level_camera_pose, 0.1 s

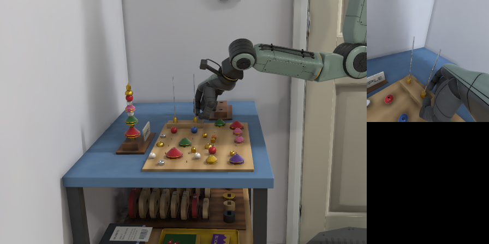R 34 361 1238, -33 94 -8, -24 0 97, 10, tips 22 35 129, 24 77 130, 8 52 90, -13 48 80. Base. Camera 1155, -1 29 96, 100 4 0
R509590560467594492476500597010t500500500i500500500m500500500r500500500 B500500500

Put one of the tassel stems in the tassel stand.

R506591559t500500499m499500500r501500500
